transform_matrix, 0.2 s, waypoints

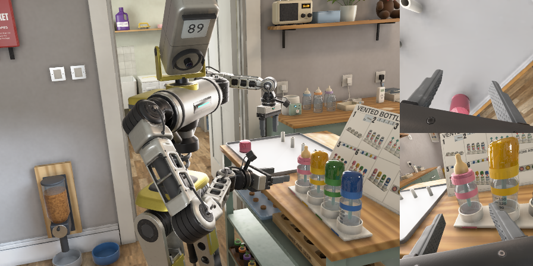R 309 138 99, 56 81 -14, 82 -57 0, 70. L 148 528 127, 0 0 -100, -35 -94 0, 74. Base. Camera 647 -977 598, -47 83 -28, 88 48 -6
right matrix: 0.077 0.822 0.564 0.309 0.118 -0.569 0.814 0.138 0.990 0.004 -0.140 0.099; gripper: 0.070
left matrix: 0.935 -0.355 0.002 0.148 -0.355 -0.935 -0.002 0.528 0.003 0.001 -1.000 0.127; gripper: 0.074
base: 0.000 0.000 0.000

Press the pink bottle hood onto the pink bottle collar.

right matrix: 0.077 0.822 0.564 0.309 0.118 -0.569 0.814 0.137 0.990 0.004 -0.141 0.099
left matrix: 0.955 -0.297 0.000 0.098 -0.297 -0.955 0.007 0.546 -0.002 -0.006 -1.000 0.112
